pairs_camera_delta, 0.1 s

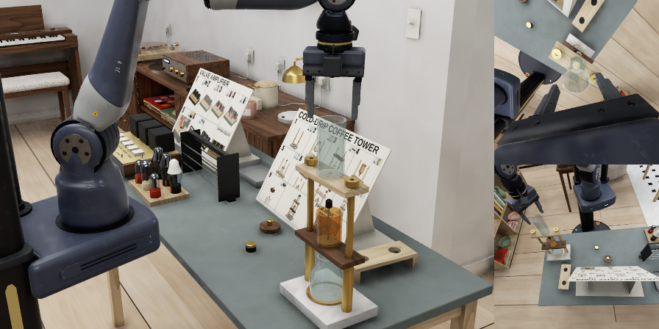R 163 -101 1171, 2 93 36, 98 6 -19, 72. Base. Camera 762, -2 -93 -36

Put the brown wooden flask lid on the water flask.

position x=-2 y=-23 z=-2 rotation rx=+0.0 ry=+0.2 rz=+0.2 | base forward=+0 left=+0 turn_left=+0.0
